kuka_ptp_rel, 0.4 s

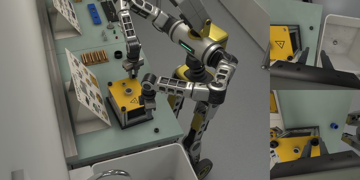R joints -47 143 43 128 -71 58 166, 339 -164 148, 0 0 -100, -100 10 0, 24. L joints 108 33 -102 90 -75 88 -151, 480 141 212, 0 0 -100, 45 89 0, 40. Torso joints 475. Base. Camera 1179 963 1475, -42 -56 -72, -80 61 0

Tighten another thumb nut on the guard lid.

R: PTP_REL {A1 -0.05, A2 -0.02, A3 0.04, A4 -0.03, A5 -0.03, A6 0.03, A7 -0.30}
R: GRIP(39.3)
